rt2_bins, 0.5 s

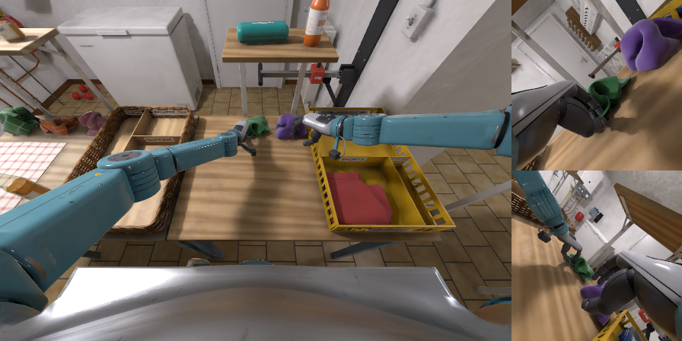R 553 -158 138, 26 22 -94, 72 60 34, 42, tips 15 18 124, 22 75 125, 4 75 125. L 669 47 17, 38 -8 -92, -91 16 -39, 4, tips 17 -40 122, 21 -58 124, 5 -60 125. Base. Head 0 57. Camera 126 0 582, 54 0 -84, 0 -100 0

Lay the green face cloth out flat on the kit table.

0 128 128 128 128 128 128 145 128 128 128 128 128 128 128 128 128 128 127 133 128 128 128 255 127 127 128 128 129 128 128 128 128 128 128 128 128 128
